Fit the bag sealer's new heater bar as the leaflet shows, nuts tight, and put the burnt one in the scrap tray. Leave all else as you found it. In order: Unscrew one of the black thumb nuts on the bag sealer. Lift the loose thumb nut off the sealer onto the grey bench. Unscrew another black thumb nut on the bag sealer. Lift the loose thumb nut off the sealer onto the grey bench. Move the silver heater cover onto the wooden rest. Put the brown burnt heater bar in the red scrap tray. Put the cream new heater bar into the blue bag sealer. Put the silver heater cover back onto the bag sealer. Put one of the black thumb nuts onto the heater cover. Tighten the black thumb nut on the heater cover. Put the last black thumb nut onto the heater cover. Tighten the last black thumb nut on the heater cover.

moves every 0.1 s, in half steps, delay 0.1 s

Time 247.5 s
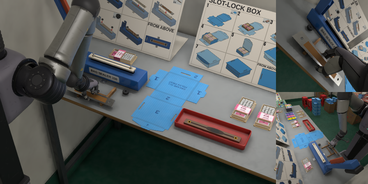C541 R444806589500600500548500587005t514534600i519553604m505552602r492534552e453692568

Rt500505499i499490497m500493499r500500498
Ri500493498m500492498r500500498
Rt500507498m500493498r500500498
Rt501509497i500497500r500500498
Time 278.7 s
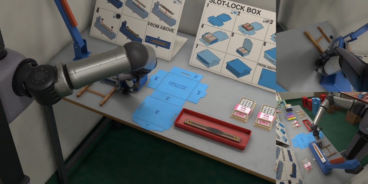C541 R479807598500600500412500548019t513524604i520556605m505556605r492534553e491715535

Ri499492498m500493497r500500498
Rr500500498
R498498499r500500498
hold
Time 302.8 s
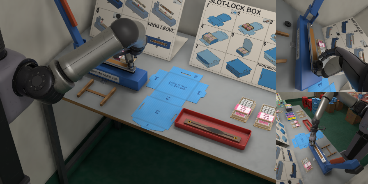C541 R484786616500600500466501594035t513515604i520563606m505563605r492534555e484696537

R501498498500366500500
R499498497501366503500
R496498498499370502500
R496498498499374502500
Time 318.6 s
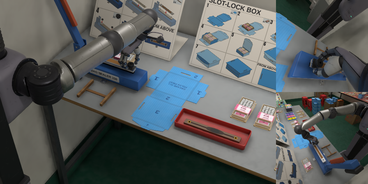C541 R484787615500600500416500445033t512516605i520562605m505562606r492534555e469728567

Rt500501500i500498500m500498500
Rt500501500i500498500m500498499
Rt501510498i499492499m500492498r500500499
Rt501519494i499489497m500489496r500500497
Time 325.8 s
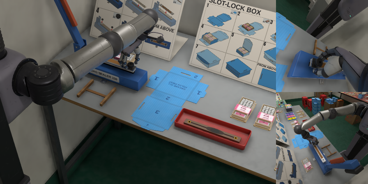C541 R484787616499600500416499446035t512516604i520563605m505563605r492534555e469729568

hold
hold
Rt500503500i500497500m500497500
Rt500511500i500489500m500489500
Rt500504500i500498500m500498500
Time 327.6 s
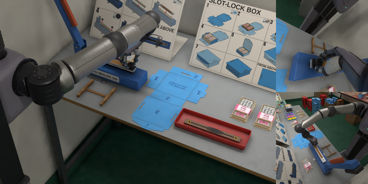C541 R484787616500600500406500466017t511525604i521555606m504553605r492534550e473727564

R498498499502600501500t505520493r500501498
R498498499502608501500
R498498499502614501500
R496498498502618501500e544458399
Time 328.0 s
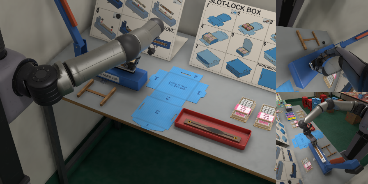C541 R485787616501600500405501530017t511525604i521555605m504553605r492535548e486717546

R496498498502620501500i497487496m500492497r500501499
R496498500502620501500
R493498501502620501500
R492498503502620501500
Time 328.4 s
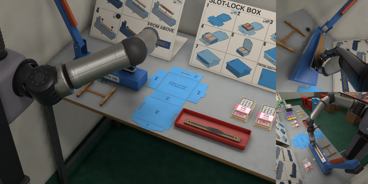C541 R485787615501600499439501579017t511524604i521555605m504552605r492536547e490711535

R490500502501618503500
R493500501501614503500t507522492i498490496m501494497r500501500
R494498499500610500500
R496498500499606497500
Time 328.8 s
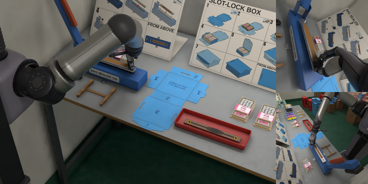C541 R484787616499600500501500600017t508523604i520552605m505553604r492536547e482693539

R496498500499600497500t511523492i498491497
R495496502500590496500
R495496502499580497500
R494496504501556498500
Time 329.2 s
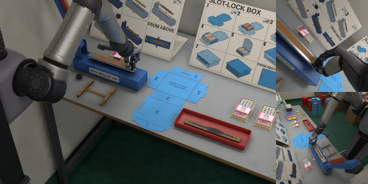C541 R485787615500600500558500581017t511524604i520555605m505554605r492537547e450681561

R493498505501532498500
hold
hold
hold
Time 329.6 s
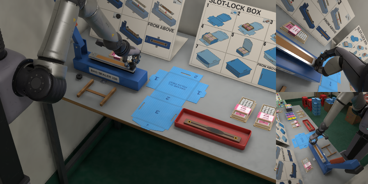C541 R485787615500600501570500572018t512524604i520555605m506553604r492537547e443682565

Rt506519494i498489497m499494498
Rt503508498i499496499m500497499
Rt500499500i500501500m500501500
Rt500498500i500502500m501502500
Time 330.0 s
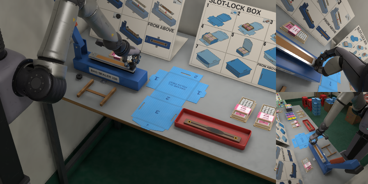C541 R485787615500600500570499572019t512523604i520555606m505553605r492537547e442682566

Rt500497500i500503500m501503500
R493498505t501497500i500504500m500504500
Rt501494500i500506500m500507500r500499503
Rt501495500r500498505
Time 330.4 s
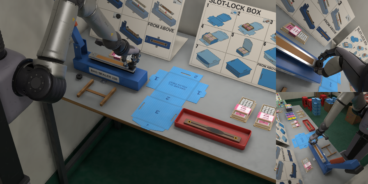C541 R484787616500600500569499572027t512519604i520559605m506558605r492537547e442682566

Rt501497500r500498505
Rr500498505
R498498499500498500500r500499504
R498498499500478500500
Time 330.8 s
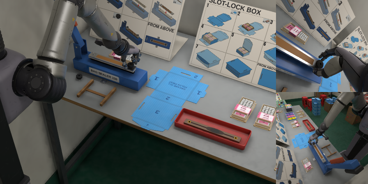C541 R484787616500600500569500572035t513515604i520563606m506563605r492534553e442682566

R500500500500454500500
R500500500499426502500
R500500500499408502500
R498498499500394500500
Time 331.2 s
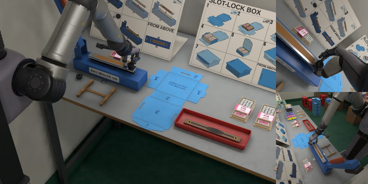C541 R484787616500600499547501588035t513515604i520563606m506563605r492534555e453681560

R497498501502386501500
R500498500503378499500e659630368
R507496499503374499500
R512496497503370499500
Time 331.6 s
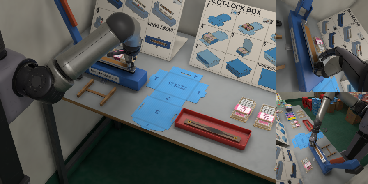C541 R483788616500600499483501599035t513515604i520564606m506563605r492534555e481693540

R512496494502368501500
R506496496502366501500
R498498499501366503500
R494498499501370503500
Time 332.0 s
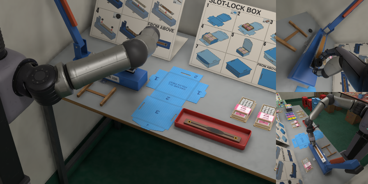C541 R485787616501600500415501553035t513515604i520563606m506563605r492534555e489716540

R493498501499374502500
R494498499499380502500
R494498499500386500500
R494498499500398500500
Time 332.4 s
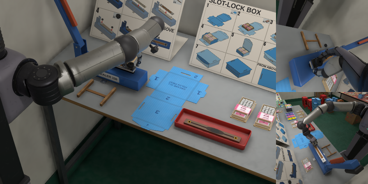C541 R485787616500600500401500486035t513515604i520563606m506563605r492534555e479724557

R494498499498410499500
R495498497498436499500
R496498498499464497500
hold
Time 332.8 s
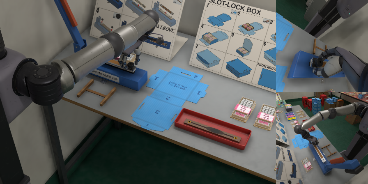C541 R484787616499600500415499447035t513515604i520563606m506563605r492534555e469729568

R498496499499496497500
hold
R496498500
hold
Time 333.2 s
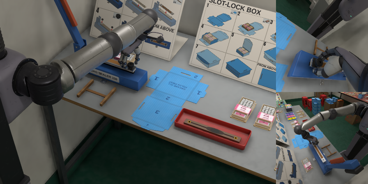C541 R484787616500600500416500445035t513515604i520563606m506563605r492534555e468730568

hold
hold
R499498497
hold
R499498497
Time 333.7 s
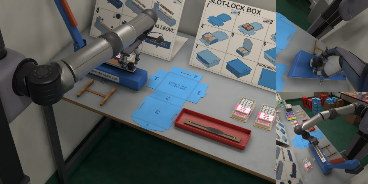C541 R484787616500600500416500445035t513515604i520563606m506563605r492534555e469729568

hold
hold
R498498499t500502500i500497500m500498500
Rt500511500i500489500m500490500
Rt500512500i500488500m500489500
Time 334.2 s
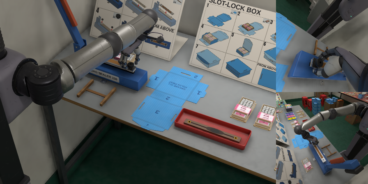C541 R484787615500600500416500445035t513515604i520563606m506562605r492534555e469729568

Ri500494499m500495500
Rt500499500
Rt500506498i499494498m499496498
Rt501515495i498489497m499492496r500500498
Rt502522492i498486496m499488495
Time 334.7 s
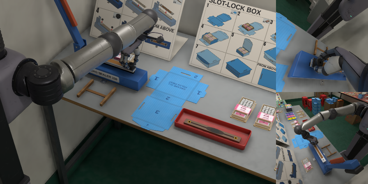C541 R484787615500600500416500445020t513523604i520556605m505556605r492534555e469729568

Rm500489496r500500497
hold
Rr500500498
R498498499500518500500r500500498
R498498499500542500500
R498498499501566498500r500500498
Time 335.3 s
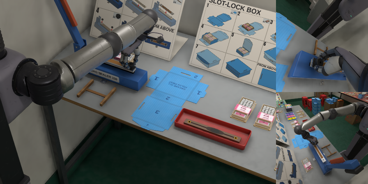C541 R484787615500600499414500449018t513525604i521555605m506555605r492534551e471728566

R498498499503580499500
R500498500502592501500i497487496r500501498
R500496500502600501500
R500496500500608500500e562464399
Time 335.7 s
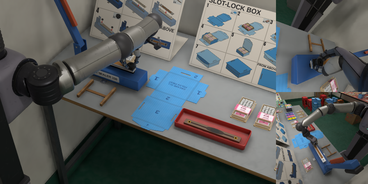C541 R484787615501600500401501485018t513525604i521555605m506555605r492534549e479723557

R497496501500612500500
R497496501502618501500r500501499
R499496502502620501500
R497496501502622501500
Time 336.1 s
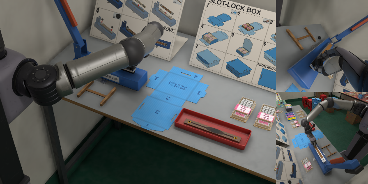C541 R485787615501600499411501546018t513524604i520555606m506554605r492535548e489717541

R496496503502620501500
R495498502502620501500
R495498502502618501500
R495498502502614501500
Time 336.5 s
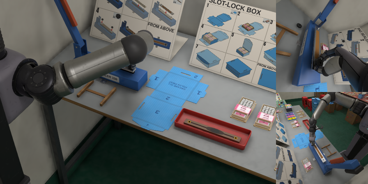C541 R484787615500600499461501592018t513523604i520554605m506553605r492536547e489705533

R497496501500610500500i499490497m499492497r500501499
R500496500499606497500
R503494499499600497500t508523492
R502496501500592496500
